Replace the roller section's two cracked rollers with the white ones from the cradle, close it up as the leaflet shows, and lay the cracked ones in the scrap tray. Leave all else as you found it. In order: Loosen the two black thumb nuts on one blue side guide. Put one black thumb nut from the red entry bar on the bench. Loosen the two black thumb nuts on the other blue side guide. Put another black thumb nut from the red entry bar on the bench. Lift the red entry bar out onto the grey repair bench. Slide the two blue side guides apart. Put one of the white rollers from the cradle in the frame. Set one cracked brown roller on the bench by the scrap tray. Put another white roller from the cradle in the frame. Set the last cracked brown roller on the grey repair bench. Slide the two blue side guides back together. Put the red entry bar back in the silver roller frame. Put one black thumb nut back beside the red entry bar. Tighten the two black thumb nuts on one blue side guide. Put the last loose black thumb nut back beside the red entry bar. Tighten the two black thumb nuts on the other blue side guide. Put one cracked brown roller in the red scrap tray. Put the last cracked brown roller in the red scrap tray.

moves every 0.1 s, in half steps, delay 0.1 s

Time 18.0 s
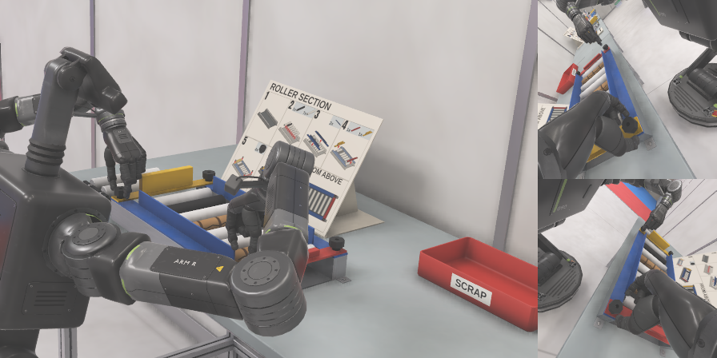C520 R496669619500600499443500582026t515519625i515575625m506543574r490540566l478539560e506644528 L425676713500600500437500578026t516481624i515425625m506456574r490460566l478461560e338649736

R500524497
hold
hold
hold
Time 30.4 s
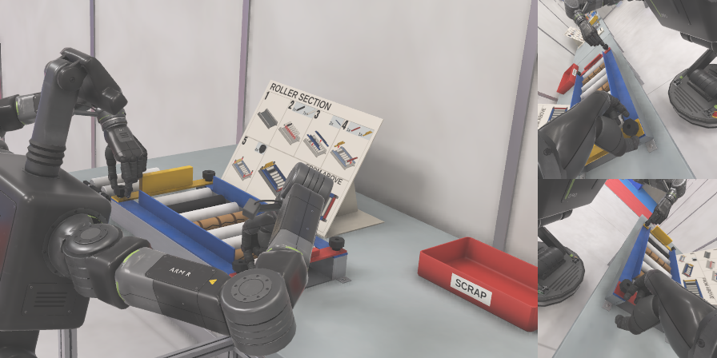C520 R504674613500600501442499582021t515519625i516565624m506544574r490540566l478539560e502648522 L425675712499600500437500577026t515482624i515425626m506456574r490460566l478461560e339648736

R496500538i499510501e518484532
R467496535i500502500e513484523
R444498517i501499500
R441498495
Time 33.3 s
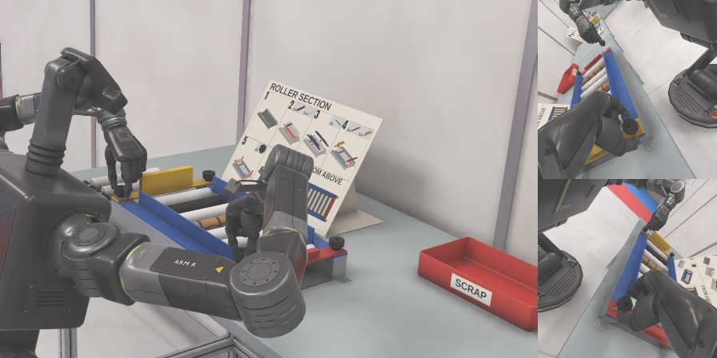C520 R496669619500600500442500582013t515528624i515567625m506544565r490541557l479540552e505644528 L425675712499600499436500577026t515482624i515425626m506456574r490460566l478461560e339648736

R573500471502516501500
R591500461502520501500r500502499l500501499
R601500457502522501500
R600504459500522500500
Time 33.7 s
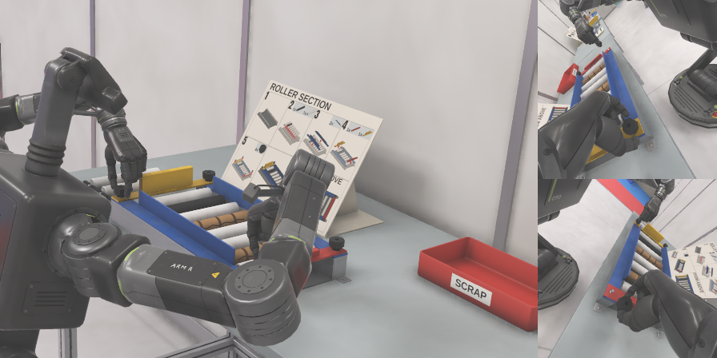C520 R508669614499600501450499587013t515528624i515567625m506545563r490542557l478541552e503646524 L425675712499600499436500577026t515482624i515425626m506456574r490460566l478461560e339648736

R584524466501518498500
R561546474501512498500
R532568484
R512578494498504499500e491512485
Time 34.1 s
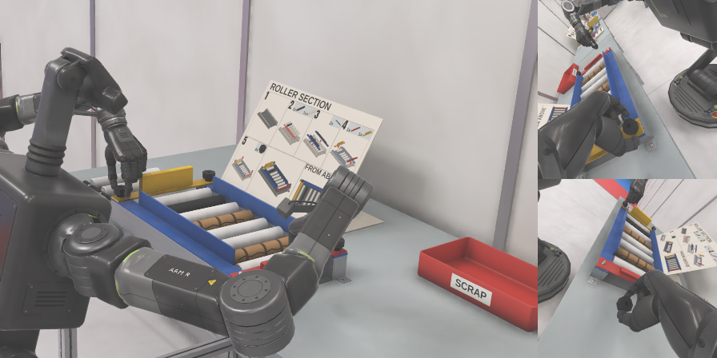C520 R525673607499600502461498592013t515528624i515567625m506545563r490543556l478542551e502648521 L425675712499600499436500577026t515482624i515425626m506456574r490460566l478461560e339648736

R500570500e491508488
R497552500
R497536498
R497528498t501511497i501489497
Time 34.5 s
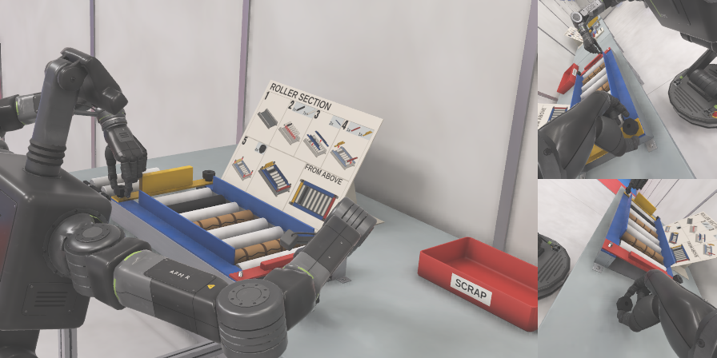C520 R526687606500600501463499593013t515528624i515567625m506545563r490543556l478542551e500650519 L425675712499600499436500577026t515482624i515425626m506456574r490460566l478461560e339648736

R498514499t500504499i500496499
Rt500499500i500501500
Rt500499500
Rt500498500i500502500
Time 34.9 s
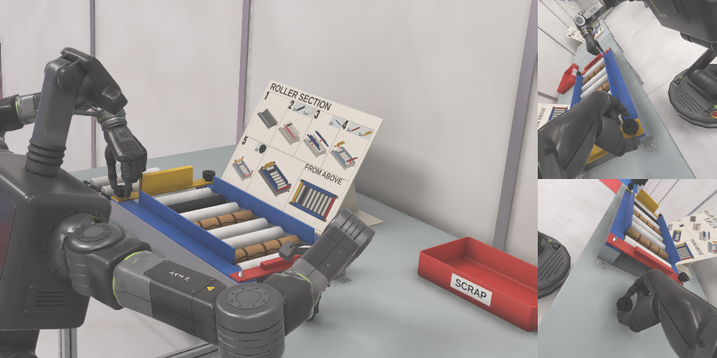C520 R526691606500600501463499593016t515526624i515568625m506545563r490543556l478542551e500651519 L425675712499600499436500577026t515482624i515425626m506456574r490460566l478461560e339648736

Rt500498500i500502500
Rt500494500i500506500m500500502r500499501l500499501
Rt500493500m500499506r500500503
Rm500500506r500499504l501498505
Rm500500506r500500505l501499503
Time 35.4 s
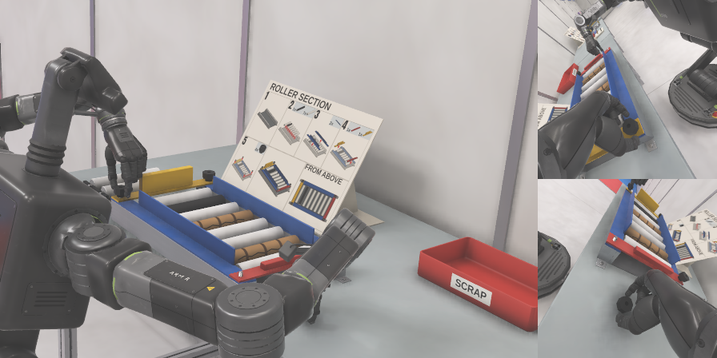C520 R526691606500600501463499593024t515520624i515574625m506544567r490542558l478541552e500651519 L425675712499600499436500577026t515482624i515425626m506456574r490460566l478461560e339648736

Rt500499500m500500505r500498506l501499506
Rm500499505r500500503
Rr500500502l500499504
Rr500500502l500500502
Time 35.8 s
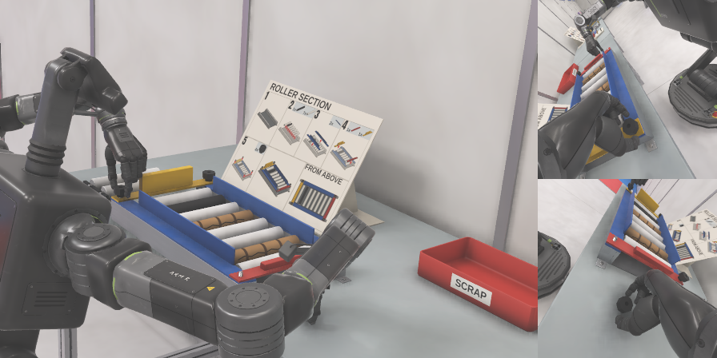C520 R526691606500600501463499593026t515518624i515575625m506543573r490541564l479539558e500651519 L425675712499600499437500577026t515482624i515425626m506456574r490460566l478461560e339648736

hold
hold
R498476499r500499501 L500476500
R498450499 L507456508
R498422499 L532450524
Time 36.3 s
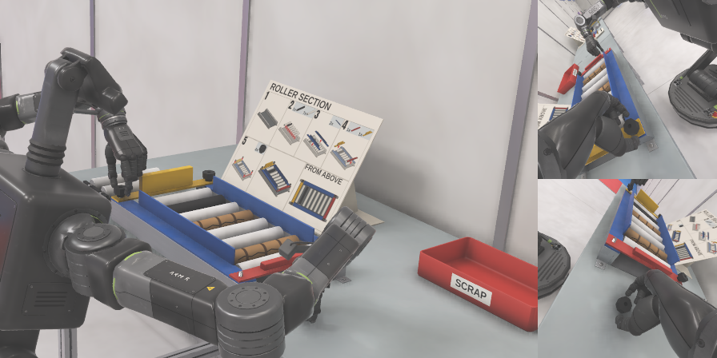C520 R526688606500600501463499593026t515518624i515575625m506543574r490541566l479539559e500651519 L425672712499600499436500577026t515482624i515425626m506456574r490460566l478461560e339648737

R499412502 L559462545
R505408514500498500500 L581478562e580476521
R510418530500496500500e530468543 L590490570
R519446560500490500500e540464566 L593498572501500498500
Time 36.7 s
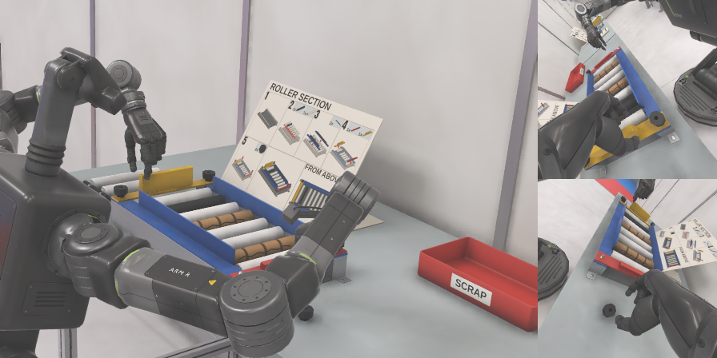C520 R527670609500600502461499592026t515518624i515575625m506543574r490540566l479539559e503647524 L440666723499600499437500577026t515482624i515425626m506456574r490460566l478461560e355643741

R527472589500488500500 L593498572
R534492607500486500500 L592500574
R537498609498486499500 L594500575
R535498608498486499500 L595500573
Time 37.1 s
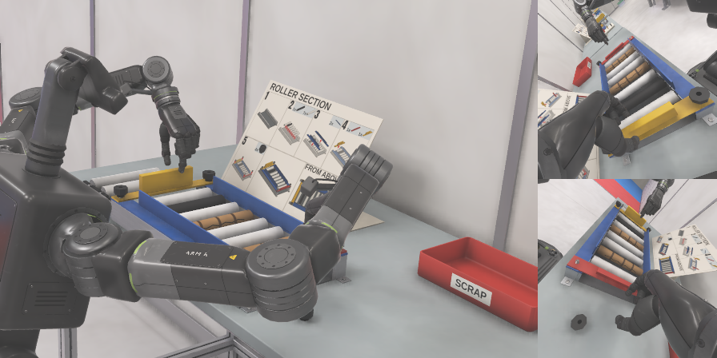C520 R533667625499600501455499589026t515518624i515575625m506543574r490540566l479539559e511642537 L456666735499600499437501577026t515482624i515425626m506456574r490460566l478461560e369641742

R534498607500486497500e528480623 L589502569e616486481
R534498607501486498500e519480626 L566518551
R533500604501486498500 L543536533504502498500
R523516581501488498500 L518546516
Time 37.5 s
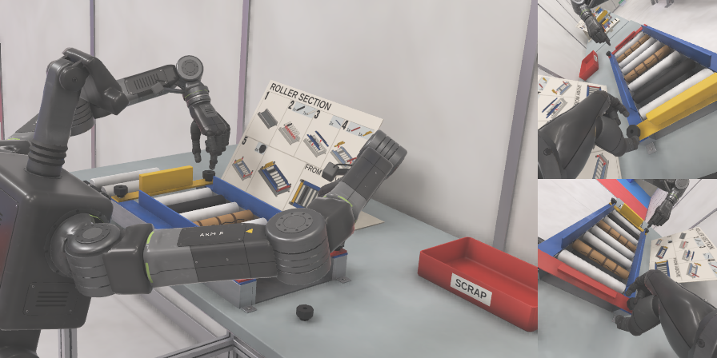C520 R541667646499600500446499584026t515518624i515575625m506543574r490540566l479539559e517638561 L472669747499600499437501577026t515482624i515425626m506456574r490460566l478461560e390639739

R514534551 L505542506
R507542521 L498522499
R502536504 L498506496
R500522497500500500500
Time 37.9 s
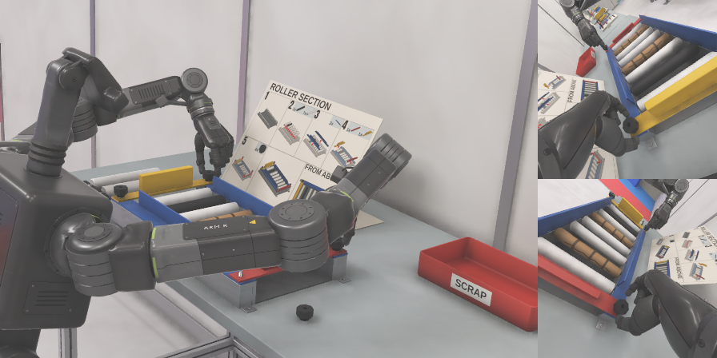C520 R544673656500600500443499582026t515518624i515575625m506543574r490540566l479539559e518640575 L473676749500600500437500578026t515482624i515425626m506456574r490460566l478461560e393643739

hold
hold
hold
R502500471 L493498525
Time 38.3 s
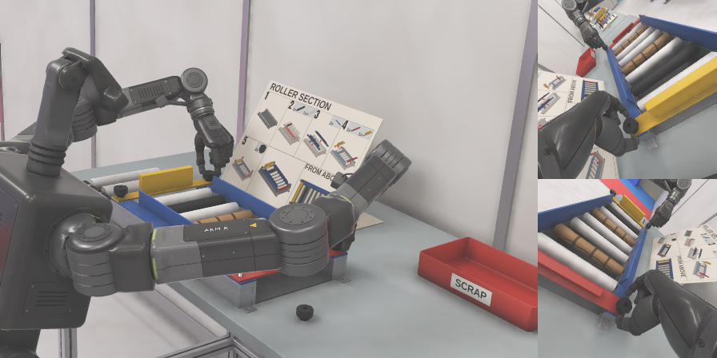C520 R544676655500600500443499582026t515518624i515575625m506543574r490540566l479539559e518642575 L473676749500600500437500578026t515482624i515425626m506456574r490460566l478461560e392643739

R504500445 L489498550
R508498438 L487498556
R507498455e497498468 L487498540
R515498471i500491499 L479500524i501508499
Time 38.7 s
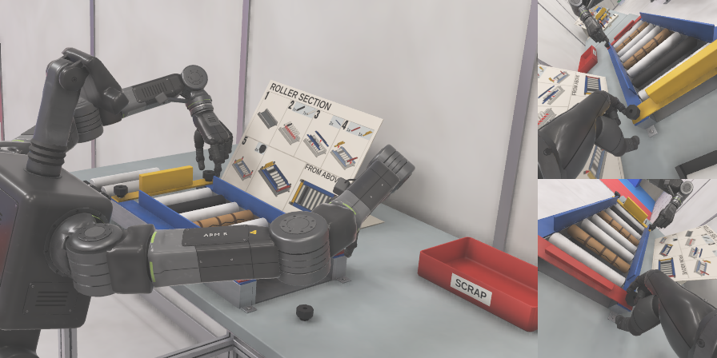C520 R544676647500600501442499582030t515518624i515583626m506543574r490540566l479539559e518643568 L472676757500600500437500578029t515482624i514419626m506456574r490460566l478461560e396643737

R523498487i500490499 L473500509i502509499
R529496502i500491499 L468498493500500500500i502508499
R529496518 L469498478i503507500
R525498530i498500500 L474500465e455502513
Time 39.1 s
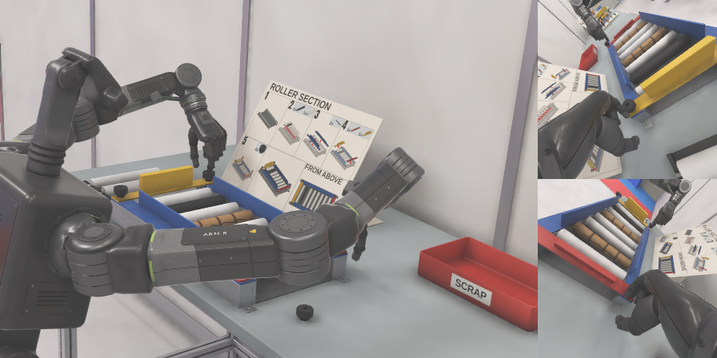C520 R549676645499600500442499582023t515518624i517569624m506543574r490540566l479539559e518642568 L468675759501600500436500577023t515482624i515430624m506457574r490460566l478461560e394643738

R516500538i497505501 L482502458i501496501
R507500541i496510502 L495502458i500491501
R495500539i496514502 L505502461i499488502
R481502528i497517502 L515500474i499487502
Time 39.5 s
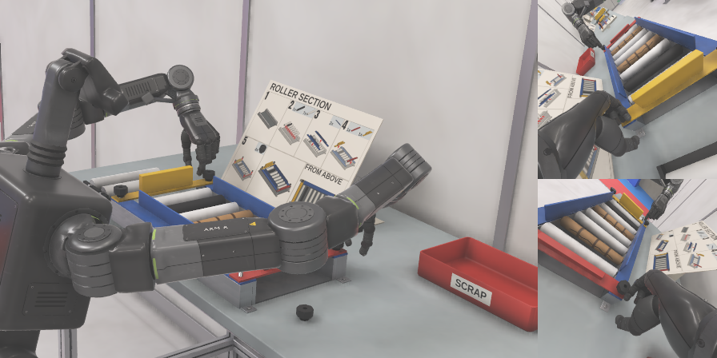C520 R552675651499600501443499582020t515518624i515563624m506543574r490540566l479539559e518642577 L465675752501600500437500578021t515481624i517435624m506456574r490460566l478461560e385643740

R471502515i498517501 L524498486i498486502
R468498495i499512501 L527496501i498490500
R471496482i500505500 L527496514i498492500
R476496472i501496500e499494456 L522498527
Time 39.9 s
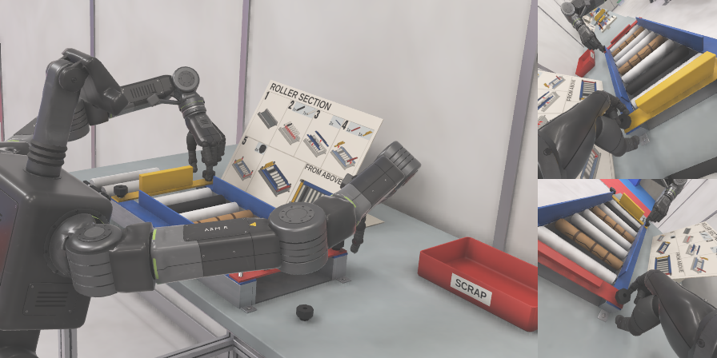C520 R547676653500600500443500582030t515518624i513582626m506543574r490540566l479539559e518642577 L469676751500600500437500578029t515481624i516419626m506456574r490460566l478461560e388643740

R481498465i502492500e501498460 L516498535i498502500
R491496463i502490500e498498463 L503498535i498506500
R501498463i503487499 L494498531i499509500
R515496471500500500500i502486499 L482496519i500511500
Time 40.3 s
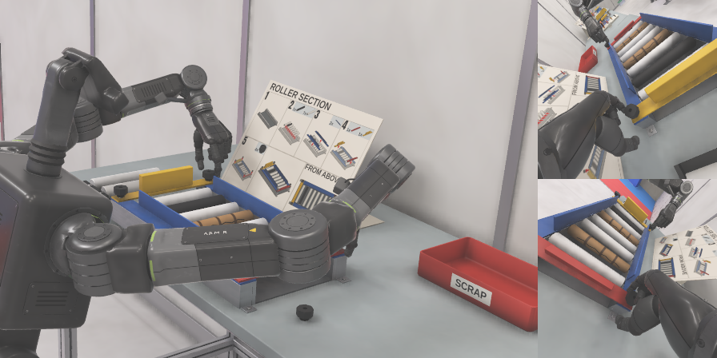C520 R544676647500600500442499582031t515518624i515584626m506543574r490540566l479539559e518642568 L472676757501600500437501578031t515482624i513415625m506456574r490460566l478461560e396642737

R522498484i501486499 L475498509i501512499
R529498502i500491499 L471498492i502511499
R528496516 L467498480i502510499
R524496528i498500500 L471498462
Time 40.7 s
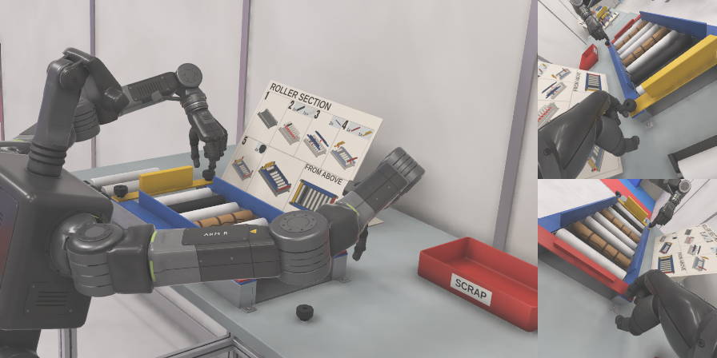C520 R549676645499600500442499582022t515518624i517567624m506543574r490540566l479539559e518642567 L469675759501600500436500577024t515482624i514429624m506457574r490460566l478461560e394643738

R516498535i498505501 L480500454i501498501
R505500539i497510502 L494502455i501494502
R496502538i497514502 L505502461i500490502
R484502528i497517502 L516500472i499488502e511494499
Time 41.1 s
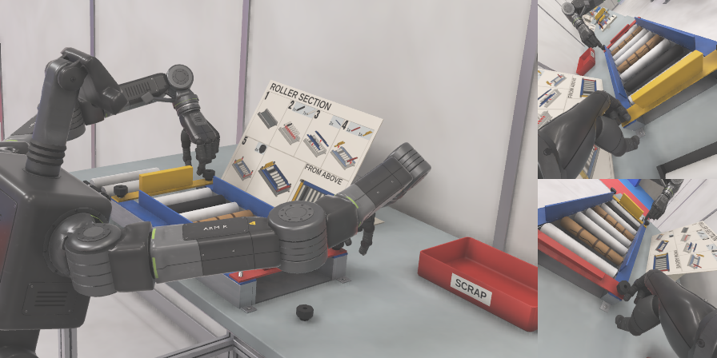C520 R552675651500600501443499582019t515518624i516561623m506543574r490540566l479539559e518641577 L465675752501600500437500578021t515481624i517435624m506457574r490460566l478461560e385644740

R472502516i498519502 L524498486i498487501
R467500497i499515501 L527498501i498489501
R468498483i500509501 L529496515i498489501
R476498472i501500500 L526498528
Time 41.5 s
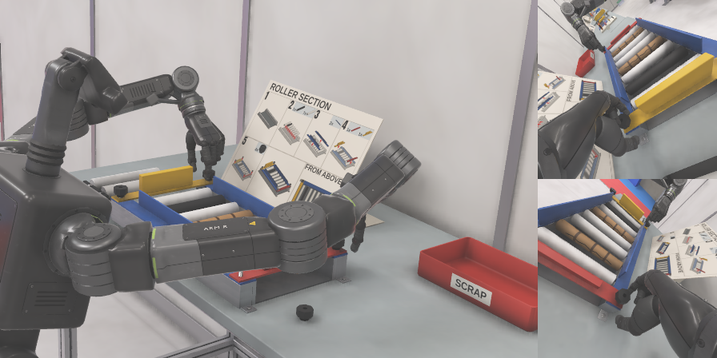C520 R547675653500600500442500582029t515518624i514582625m506543574r490540566l479539559e518642577 L469675751500600500438500578028t515481624i517420626m506456574r490460566l478461560e388643740

R483498467i501494500 L519498535i498502499
R491498463i502490500e500498464 L503498535i498506499
R501496466i502488500 L491498531i498509499
R514496473i502486499 L480496520i500510500
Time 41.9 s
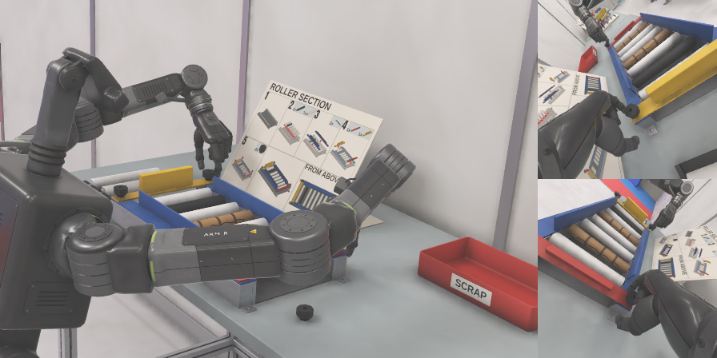C520 R544675647500600500442499582031t515518624i515585626m506543574r490540566l479539559e518642568 L472675757500600500437501578030t515482624i514416625m506456574r490460566l478461560e396642737

R522498484i500486499 L477498507i501511500
R527498501i500489499 L472498491i502510500
R529498515i499494499 L470498477i502509499
R524498528i498499500 L473500464
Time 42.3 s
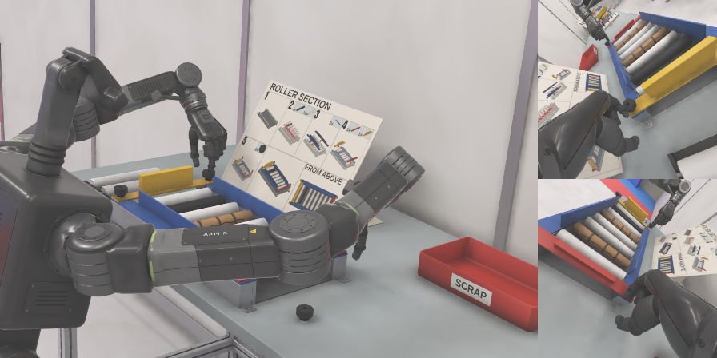C520 R549675645499600500442499582023t515518624i517568625m506543574r490540566l479539559e518642568 L468675759501600500436500577024t515482624i514429625m506457574r490460566l478461560e394642738

R517498536i498505500 L481500455i501497500
R507500541i497510501 L494502455i500493501
R496500538i497514502 L505502461i500489502e490498503
R484502528i497517503 L516502472i499487502
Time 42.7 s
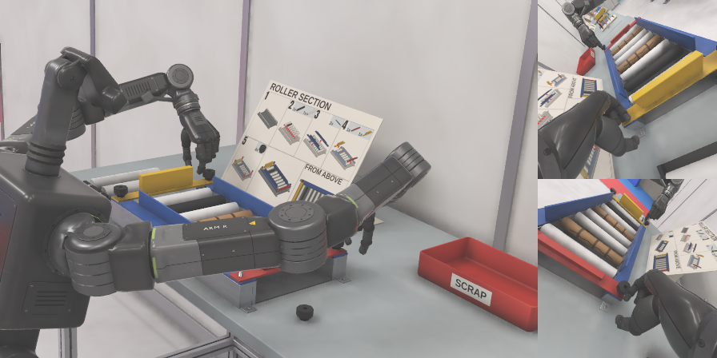C520 R552675651500600501443499582019t515518624i516561622m506543574r490540566l479539559e518641577 L465675752501600500437500578020t515481624i516435623m506457574r490460566l478461560e385644740

R472502516i498519503 L526500482i499486502
R467500497i499516501e501496476 L537496485i498488501
R468496483i500509500 L543496487i498489501
R476496472i501501500 L533498490i498496500
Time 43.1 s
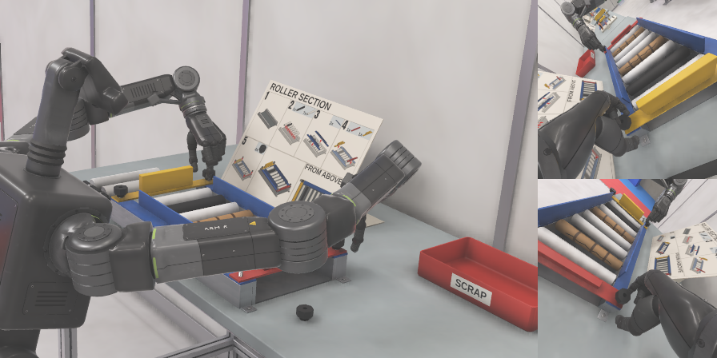C520 R547675653500600500442500582029t515518624i514581625m506543574r490540566l479539559e518641577 L470675750500600500437500578028t515481624i516420626m506456574r490460566l478461560e388643740

R481498465i501495500 L513498493i499503500
R491498463i502491500 Li500506500
R501496466i501489500 L498496496
R514498473i501487500
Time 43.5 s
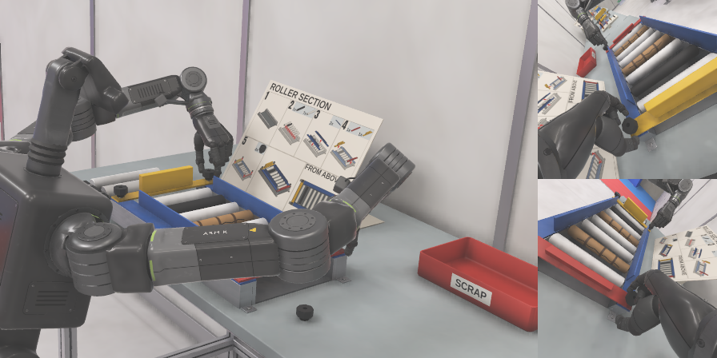C520 R544675647500600500442500582031t515518624i515584625m506543574r490540566l479539559e518642568 L473675749500600500437500578027t515482624i515422626m506456574r490460566l478461560e392642739

R524498486i501487499
R530498500i500489499
R531498516i499493499
R525498530i498499500
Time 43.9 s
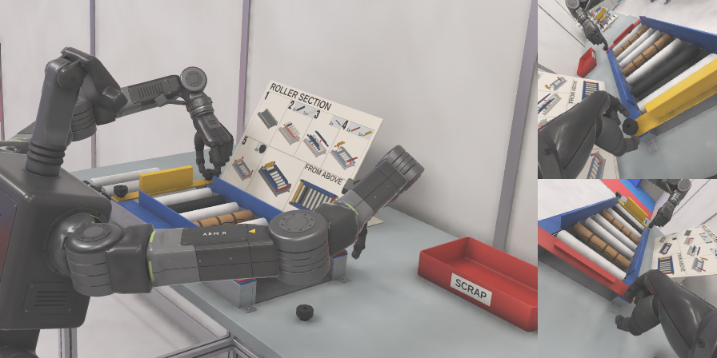C520 R548675645499600500442499582023t515518624i517568625m506543574r490540566l479539559e518642568 L473675748500600500437500578026t515482624i515424626m506456574r490460566l478461560e392642739

R519500537i498504500
R507500541i498508501
R495500536i498512502
R480500525i498515502
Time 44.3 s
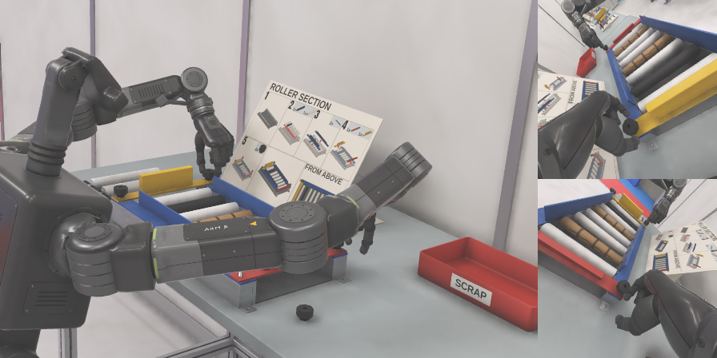C520 R552674651499600501443499582020t515518624i516563623m506543574r490540566l479539559e518641577 L474675748500600500437500578026t515482624i515424626m506456574r490460566l478461560e392642739

R469500517i499516502e500496497
R459498511i499512501
R453496509i500507500
R465494506i501499500
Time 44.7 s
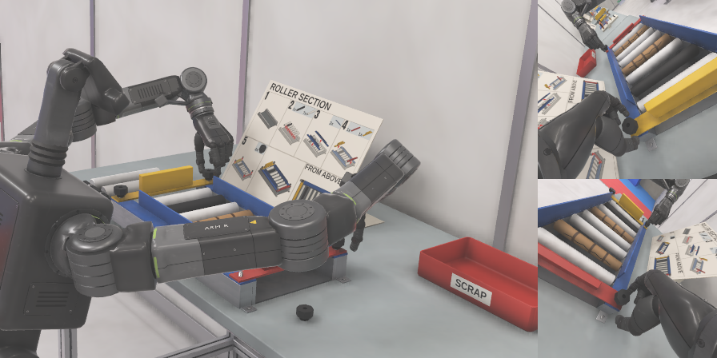C520 R546675655500600500442500582029t515518624i514580626m506543574r490540566l479539559e518641577 L473675749500600500437500578026t515482624i515424626m506456574r490460566l478461560e392643739

Ri501495500
hold
hold
hold
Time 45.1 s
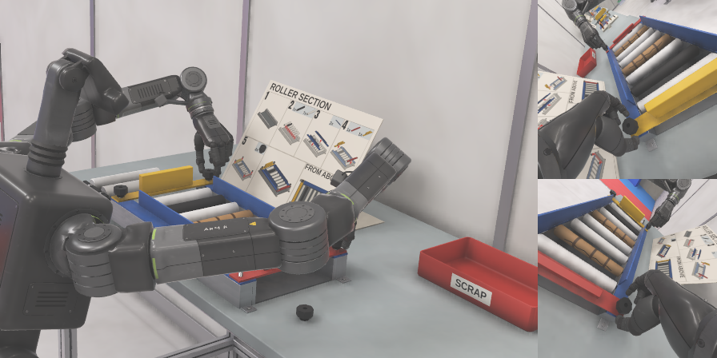C520 R544675655500600500442500582027t515518624i515576626m506543574r490540566l479539559e518641575 L473675749500600500437500578026t515482624i515424626m506456574r490460566l478461560e392643739

R502500471i500499500
R507500445
R509500439
R508498453
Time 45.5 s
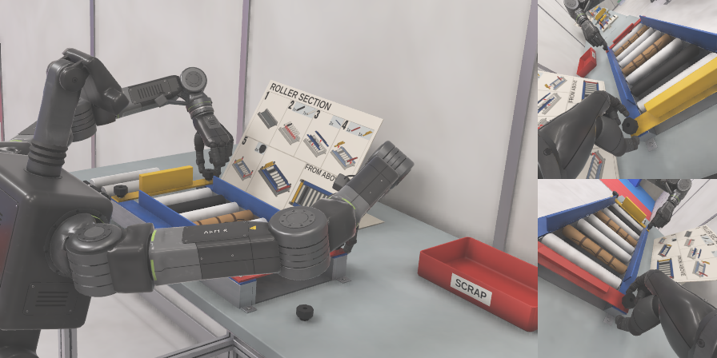C520 R544675650500600501442499582030t515518624i514582626m506543574r490540566l479539559e518641571 L473675749500600500437500578026t515482624i515424626m506456574r490460566l478461560e392643739

R516500469i501491499
R525500484i500489499
R530500500i500490499
R531498516
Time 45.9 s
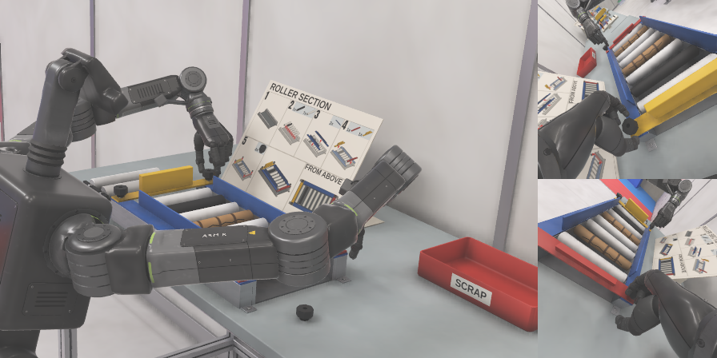C520 R547675644499600500442499581026t515518624i517574625m506543574r490540566l479539559e518642567 L473675748500600500437500578026t515482624i515424626m506456574r490460566l478461560e392643739

R524498531i498498499
R518498539i498503500e496490560
R505500542i497508501
R493500538i497512502
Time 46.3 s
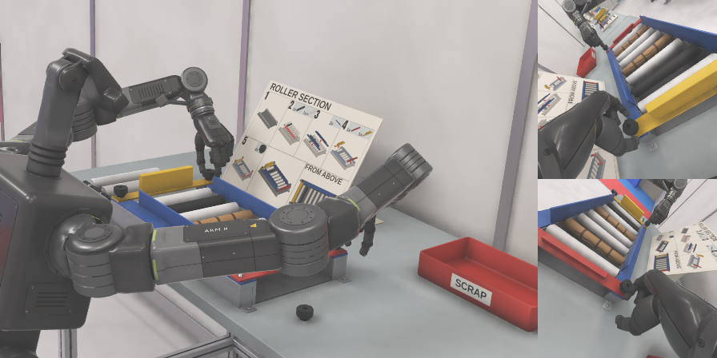C520 R552674649499600501442499582021t515518624i516564623m506543574r490540566l479539559e518641575 L474675748500600500437500578026t515482624i515424626m506456574r490460566l478461560e392643739

R480500525i498514502
R472498514i499513501
R468498496i500509500
R468496483i500506500
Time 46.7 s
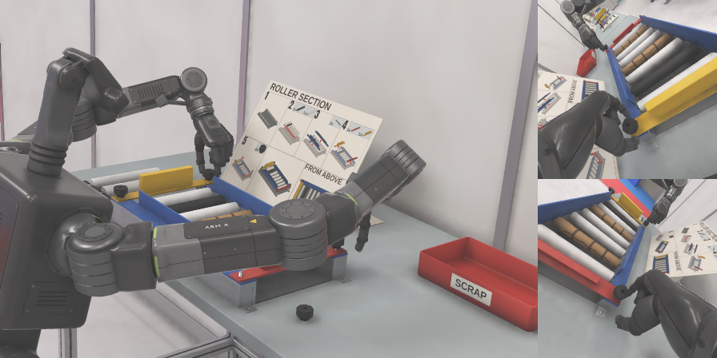C520 R549675654500600500443499582027t515518624i514577625m506543574r490540566l479539559e518641578 L473675749500600500437500578026t515482624i515424626m506456574r490460566l478461560e392643739

R475498470
R480498464i501498501
R491498463i502494501
R503498464i502490501
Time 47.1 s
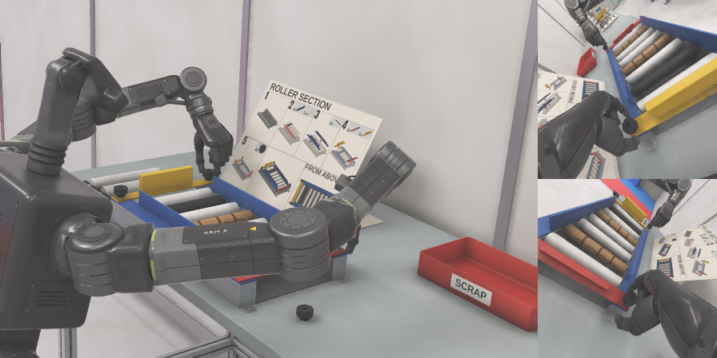C520 R545675649500600500442500582032t515518624i513586625m506543574r490540566l479539559e518642570 L473675749500600500437500578026t515482624i515424626m506456574r490460566l478461560e392643739

R515498474i502488500
R522500484i501486499
R529500502i500489499
R528500516e500492543
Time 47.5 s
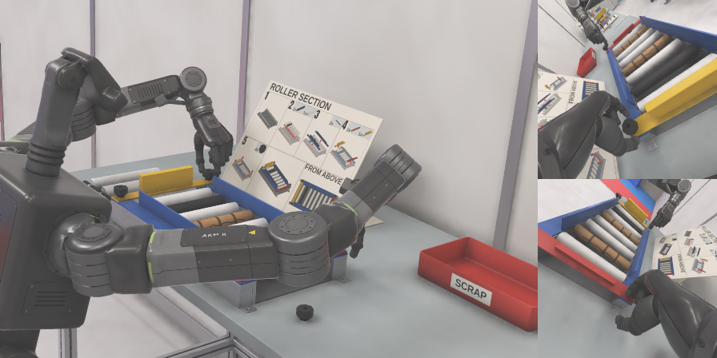C520 R547674644500600501442499582026t515518624i516573625m506543574r490540566l479539559e518642567 L473675748500600500437500578026t515482624i515424626m506456574r490460566l478461560e392643739

R524500528i499499500
R517500536i498504500
R505500539i498508501
R492500537i498511501
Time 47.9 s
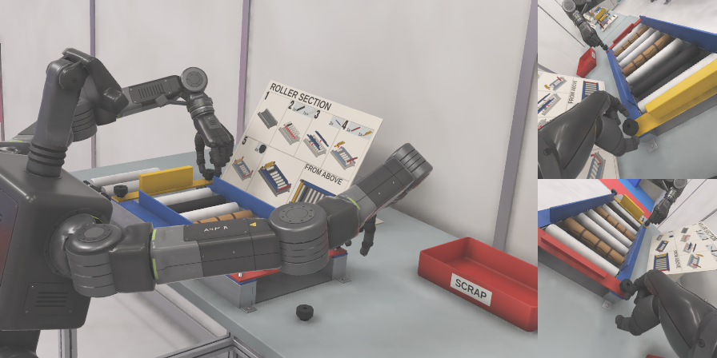C520 R552674649499600501443499582021t515518624i516565624m506543574r490540566l479539559e518641575 L474675748500600500437500578026t515482624i515424626m506456574r490460566l478461560e392643739

R480500525i499512501
R473498512i500508500
R472496494i500503500
R472498481i501499500
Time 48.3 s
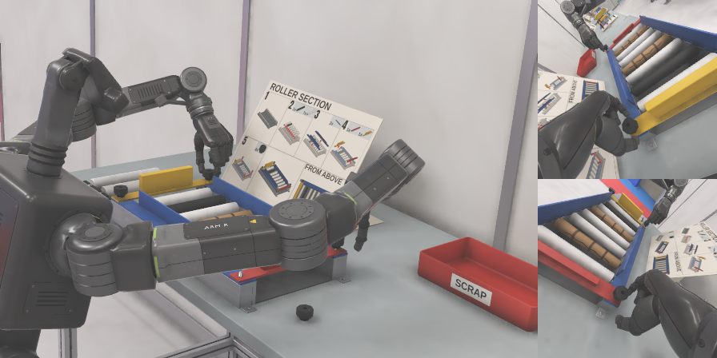C520 R549675654500600500442500582027t515518624i514578625m506543574r490540566l479539559e518641579 L473675749500600500437500578026t515482624i515424626m506456574r490460566l478461560e392643739

R475498470
R481500462i501494500
R493500459i501491500e498496463
R505500461i500489500e498498473
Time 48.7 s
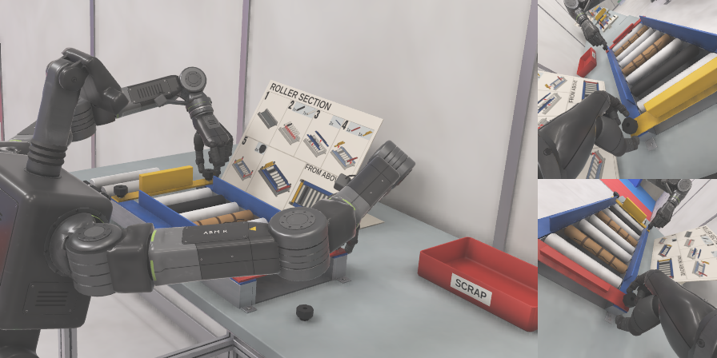C520 R544674649500600500442500582030t515518624i515582625m506543574r490540566l479539559e518642570 L473675749501600500437500578026t515482624i515424626m506456574r490460566l478461560e392643739

R510498465i500490500
R504500472
R485498493i500501500
R465496519i500504500
